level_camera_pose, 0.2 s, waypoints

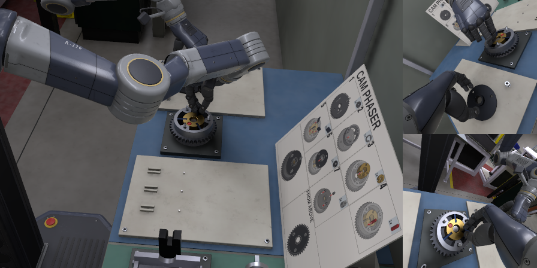R 28 733 870, 0 100 1, -78 0 62, 0, tips 15 39 124, 24 54 125, 6 55 125, -10 43 55, -22 42 51. L 0 751 1058, 0 100 0, -84 0 55, 47, tips 15 -16 124, 24 -78 125, 6 -78 125, -10 -40 66, -21 -39 60. Base. Camera 802, 3 69 73, 100 -4 0
R507683468500600501422500562000t500500500i500500500m500500500r500500500l500500500 L500688515500600500416500555047t500500500i500500500m500500500r500500500l500500500 B500500500

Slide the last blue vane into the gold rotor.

R507683468501600501422500562000t502516494i498492497m499494496l501499501 L500688514500600500416500555047
